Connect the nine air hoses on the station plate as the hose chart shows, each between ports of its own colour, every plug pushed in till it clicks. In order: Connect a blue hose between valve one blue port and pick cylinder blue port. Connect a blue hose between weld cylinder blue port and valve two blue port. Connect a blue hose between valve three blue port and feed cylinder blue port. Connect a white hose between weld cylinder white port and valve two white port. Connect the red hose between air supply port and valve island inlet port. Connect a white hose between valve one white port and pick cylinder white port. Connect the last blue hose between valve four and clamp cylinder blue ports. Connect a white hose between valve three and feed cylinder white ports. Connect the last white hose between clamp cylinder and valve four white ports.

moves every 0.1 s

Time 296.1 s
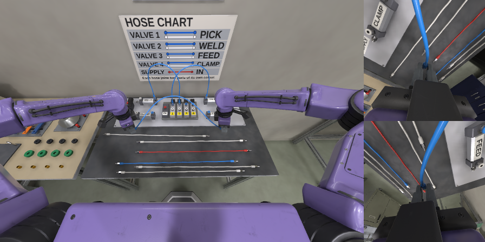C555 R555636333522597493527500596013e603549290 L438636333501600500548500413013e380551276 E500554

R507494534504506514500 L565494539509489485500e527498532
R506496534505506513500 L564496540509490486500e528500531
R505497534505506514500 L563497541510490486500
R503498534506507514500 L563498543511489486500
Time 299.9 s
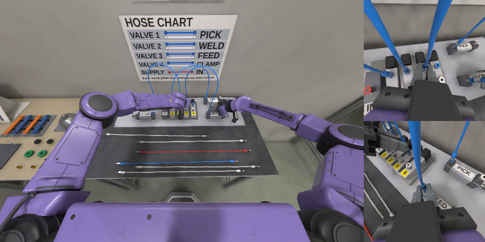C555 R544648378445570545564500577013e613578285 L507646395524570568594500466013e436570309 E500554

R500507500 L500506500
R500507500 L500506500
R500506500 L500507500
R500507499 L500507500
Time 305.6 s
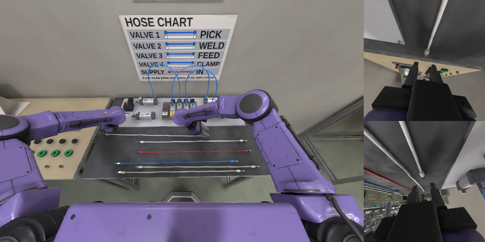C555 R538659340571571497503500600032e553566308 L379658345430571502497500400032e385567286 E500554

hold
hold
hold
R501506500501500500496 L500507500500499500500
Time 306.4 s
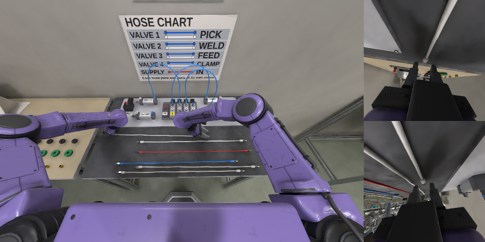C555 R538665340571570498503499600028e552570308 L379665345429571501498499400032e387570289 E500554

R500514500 L500515500
R500509500 L500510499
R500506500 L500505499
L500503499
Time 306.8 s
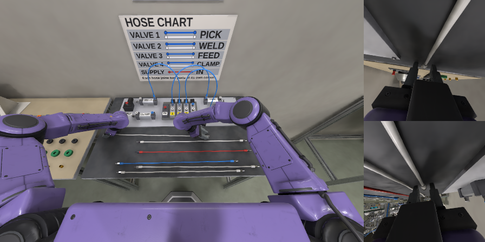C555 R538668341571570498503499600028e551573308 L379668345429570501499500400032e388571290 E500554

hold
hold
R500502500500500500472 L500502500500500500468
hold
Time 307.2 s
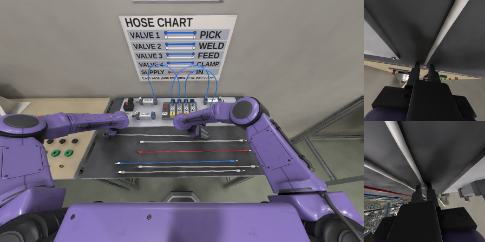C555 R538668341571570499503499600013e551573308 L379668345429570501499500400014e389572291 E500554

hold
hold
hold
hold
R500494501500501504500e512493502 L500495501500498498500
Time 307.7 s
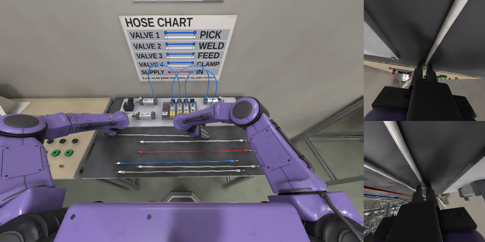C555 R538668341571570498503499600013e551573308 L379668345429570501498500400013e389572291 E500554

R499485501501502509500 L501486501500496496500e492495492
R499472502501504515500 L502472501500493493500
R499463501501505519500 L503461500501491490500
R498457502501507522500 L503455500501489488500
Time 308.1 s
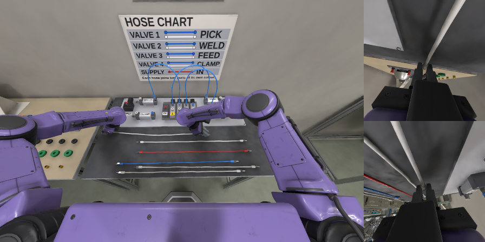C555 R538661341561579497506499600013e560565308 L379661345434575497505500400013e385568287 E500554

R498457503502508523500 L503456501501488487500
R497459506502508524500e552474488 L504459504502488485500
R496462508503508524500e551481486 L506463507502488484500
R494466511503509524500 L508467509503487483500
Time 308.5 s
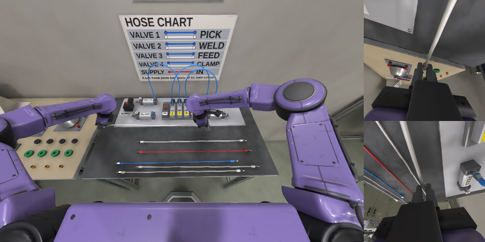C555 R537648342538592495515499599013e576555304 L380647346447585491518500402013e381562282 E500554

R492470512504509523500 L510470511504487483500
R490474514505509523500 L512474514505487483500e497496495
R487478516505509523500 L514478517506487482500
R485481519506509522500 L516482521507487482500
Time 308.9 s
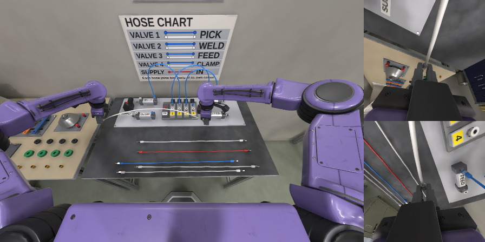C555 R534639347513599498525499597013e588553300 L384638350466593489532500405013e380560280 E500554

R483485521506510522500 L518485525507487482500
R481488523507510522500 L520489529508487482500
R479491524508510522500e517514495 L523492533509487482500
R477494526509510522500 L525496537510486482500
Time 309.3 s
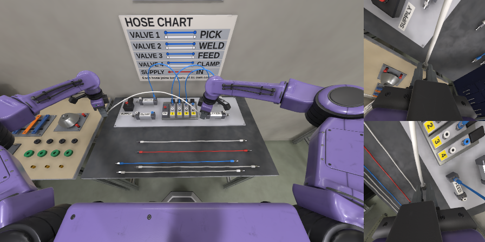C555 R527635354489599505536500593013e594556298 L390634359487599493546500411013e382560282 E500554

R474497527509510521500 L527498540511486482500
R473499528510510521500 L529501543512486482500e512512515
R472501528510510520500 L530503545513487482500
R471503527511510520500 L529506546514487483500
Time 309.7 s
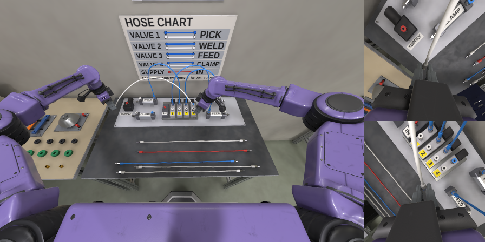C555 R519634363468593517546500589013e596561298 L399634372507600505559499419013e386563288 E500554

R471505527511510520500 L530507547515487484500
R471507526512511519500 L530508548515487484500
R471509525512511518500e496520504 L530509548516487485500
R472510523512510516500e493518505 L529510546517487485500
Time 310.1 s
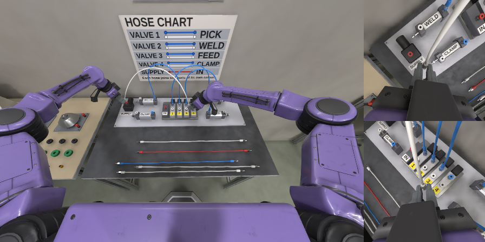C555 R509636372453582533557500582013e595566299 L409636387523595522570499429013e392568293 E500554

R472511522511508514500e488516507 L527512544517487486500
R474511520508506511500 L524513541518486486500
R476512518505504507500 L521513538518487487500
R480514515503502504500 L519515534518487488500
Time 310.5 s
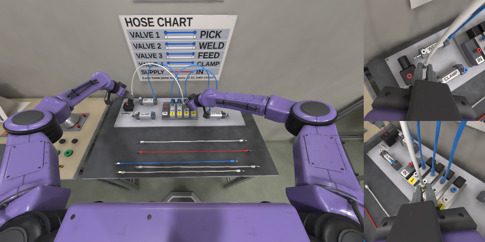C555 R501639379445571544563500578013e590571302 L417640401533584543580500440013e395574296 E500554

R483515513 L516515529517488489500
R486515510 L513515523514490491500
R490513507 L510513517511493494500
R494509504 L506509510507496497500
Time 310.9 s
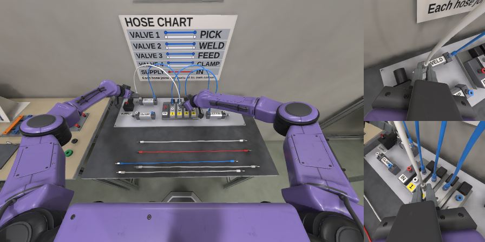C555 R496644383444570546563500577013e585575304 L422645410535572560586500449013e397580297 E500554

hold
hold
hold
hold
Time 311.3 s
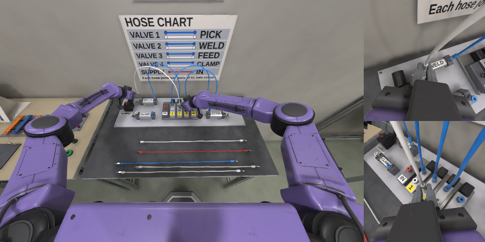C555 R495645384445569546564500577013e583576304 L423646411535570562587500451013e398581297 E500554

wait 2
R500501500 L501501500
R499503501 L502503500500500499500
R499505501 L503505500
R499507501499500500500 L502506500
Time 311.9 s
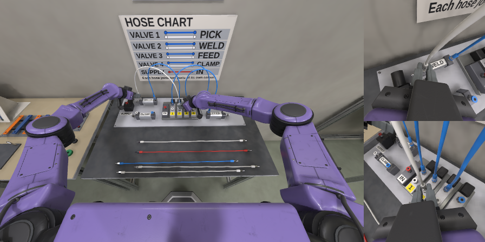C555 R495646384445569546564500577013e583576305 L423647411536570562587500451013e398582297 E500554

R499507500 L502506500
R499507500 L501506500
R500507500 L501507500
R500507500 L500507500
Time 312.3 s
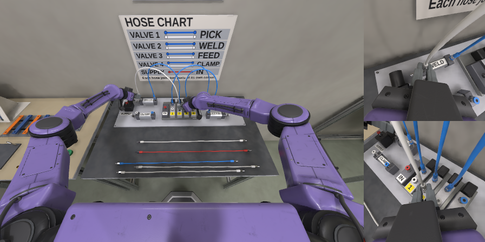C555 R495648384445570545564500577013e582577305 L423649411536569562587500451013e399583297 E500554

R500509500 L500509500
R500509500 L500510500500500500500
R500511500 L500511500
R500510500 L500510500
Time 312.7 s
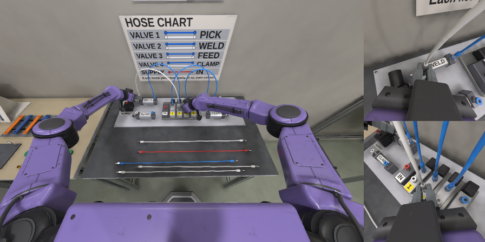C555 R495650384444569546564500577013e581579305 L423650411536569563587500451013e399585298 E500554

R500512500 L500512501
R500514500 L500514501
R500514500 L500514501
L500512501
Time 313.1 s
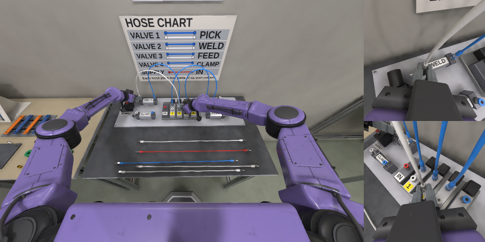C554 R495651385444568546564500577013e581580306 L423652412536568564587500451013e400586299 E500554

hold
hold
R500505500e500503500 L500506501
R500502500498500498515 L500503501498500501515
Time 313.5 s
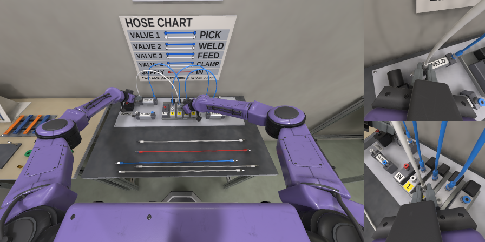C555 R495651385444568546564500577013e581580306 L423652412536568564587500451013e400586298 E500554

R500501500498500498513 L500502501498500501513
R500500500499500499500
hold
R501497498 L500496497
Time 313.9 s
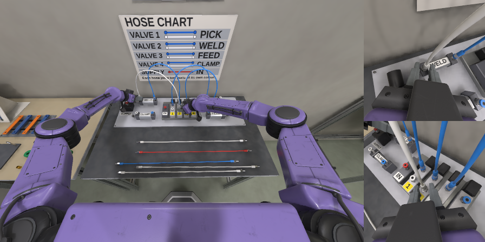C555 R495651384445570546564500577026e582580304 L424652411535569563587500451026e400585297 E500554

R505494496499499499500 L497494492498501501500
R509492494497498497500 L493492486496503502500e485491492
R515489490494496492500 L488490478492506505500
R519488485491494488500 L484488470488509508500
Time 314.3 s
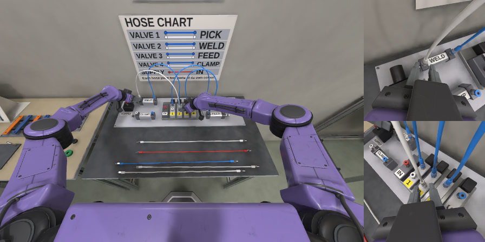C555 R498650382446573543562500578026e584578304 L422651407535572559586500449026e396583295 E500554

R523488481489492485500 L482487463485511510500
R528490478488491484500 L481489458483513512500
R533491475488490483500 L482491453483513513500
R537493472488490482500e512484495 L484493449483514513500
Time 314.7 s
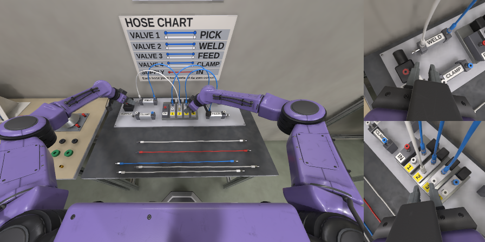C555 R508646374458587527554500584026e587572303 L415647393531586540577501437026e391575292 E500554

R542494469489490481500e515483493 L486494445483514514500
R547495466489490481500e518484491 L488495441484514514500
R552497464490491481500e520481489 L491496438484514515500
R556498462490491481500e523481486 L494497436485514516500
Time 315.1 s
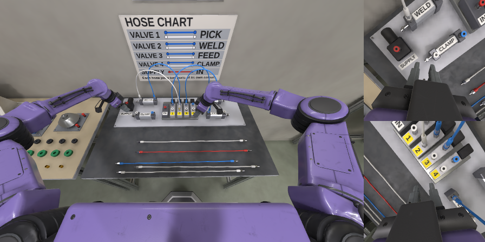C555 R523644364475596513545500589026e593566300 L412645374522596520567501426026e384568286 E500554

R559500460491491481500e525483484 L499499436485514516500
R562500459491490481506e526485482 L503500437486514517506e487488482
R563502458492491481500e526487481 L508501439487513517500e490490485
R564503458492491481500e525488480 L512501441488513517500
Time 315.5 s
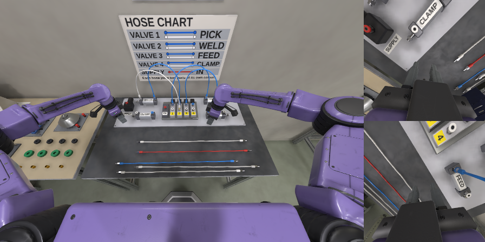C555 R542644350494600503535499594032e601561295 L413645354505600504555501416032e379563279 E500554

R564505458493491480500e525491479 L516502444489513517500
R565506458493491480500 L519504446490513517500
R564507459494491480500 L522506448490513517500
R564508460494491480500 L525508451491513518500
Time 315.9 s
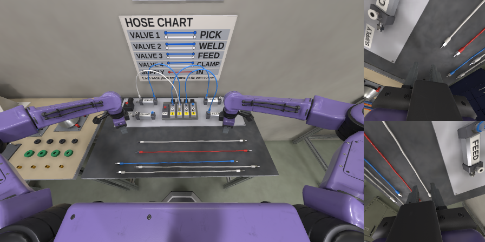C555 R563646337515599497526499597032e610558287 L419646337486599494542501409032e379560278 E500554

R562510461495491479500e520497478 L527509454491514519500
R559511462495491479500e518501480 L529510457492514520500
R555513465496491479500e514503484 L529512462493514520500
R550513469496491479500e510503489 L528513467493514520500
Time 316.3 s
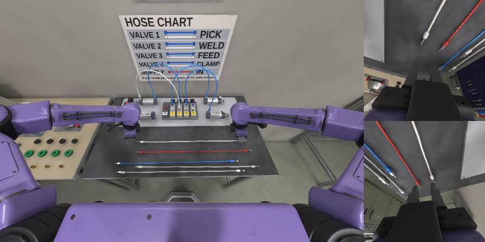C555 R582650325537593495516499599032e616557280 L428650324463593490528501404032e387556287 E500554

R543515473497491478500e503503497 L525514473494514520500e549497539
R536516478497490478500 L522515478495513521500e554502538
R528518483498490478500 L517517484496513521500
R520518488499490479500 L514518489497513520500
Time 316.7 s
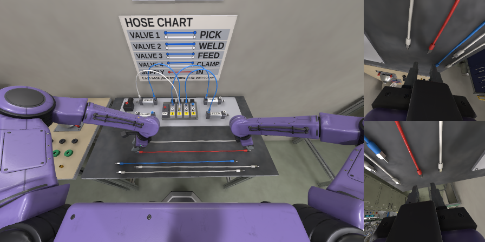C555 R593655318559581497505500600032e616559281 L435655317442581492513500401032e404556299 E500554

R513516493500492482500 L509517493498512517500
R507513496500494486500 L506514496499510513500
R503508498500496491500 L503509498500506508500
L501504499500503504500
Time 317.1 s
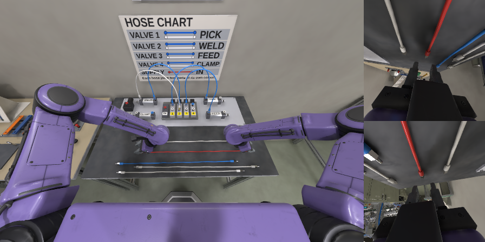C555 R596659317570572501498500600032e610560287 L436659315430572498503500400032e417559305 E500554

hold
hold
hold
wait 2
R500506499500502500500 L500506499
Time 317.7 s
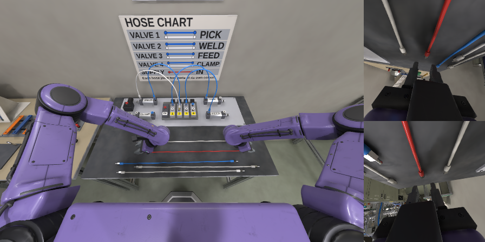C555 R596659317571571502498500600032e609560288 L437659315430571498502500400032e419559306 E500554

R500513498500503500500 L499512498
R499520498e495514507 L499518498500499501500
R499522499500502500500 L499520498
R500519499 L499518499e501515502
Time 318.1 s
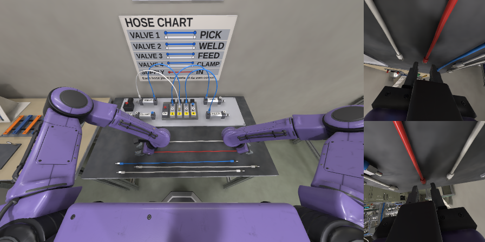C555 R596666316571571500501500600032e607564290 L436665315429570498503500400032e420563306 E500554

R500514500501501500500 L499514499
R500509500 L500509499
L500505500
R500503499 L500503500
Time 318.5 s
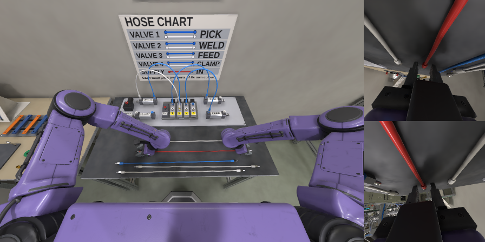C555 R596668316571570500501499600032e607566291 L436667315429570498503500400032e421565307 E500554

hold
hold
R500502500499500500468 L500502500500500499468
hold
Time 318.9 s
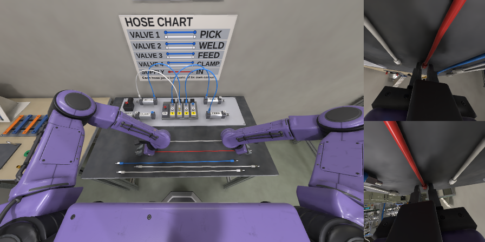C555 R596668316571570500501500600013e606566292 L437667315429570498503500400014e421566307 E500554

hold
hold
R501502501
L500502501500500500500
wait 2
R499495502501502504500 L499494502500499498500
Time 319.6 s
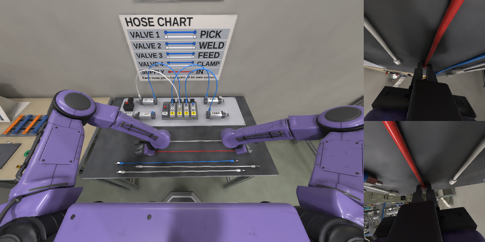C555 R596668316571570499501500600013e606566292 L437667315429571498503500400013e421565307 E500554

R496486502501504508500 L499486502500497496500
R493473503501506514500 L496472503500495493500
R488464502501508519500 L494462503501493491500e465470484
R482459504502510522500e530483463 L488458505501491489500e454469477
